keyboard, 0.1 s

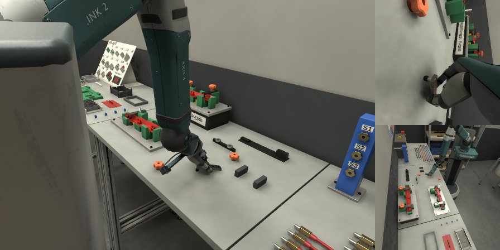R 78 439 648, 62 78 10, -16 0 99, 9, tips 15 30 125, 15 64 126, 6 44 74. Base. Camera 445, 1 42 91, 100 -3 0

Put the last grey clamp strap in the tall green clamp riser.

> x5 thumb 0 3 -1 index 0 -2 -1
